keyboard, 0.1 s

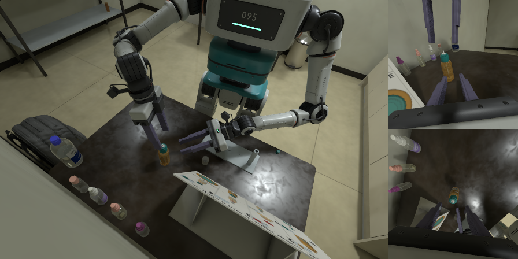R -81 526 368, 22 97 -12, 21 8 98, 72. L -7 631 397, -92 35 -18, -19 1 98, 38. Base. Camera 695, 5 79 61, 100 -6 0

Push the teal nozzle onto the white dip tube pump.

R> a1 f1 w3 k4 q6 l1 L> d25 r3 w8 l2
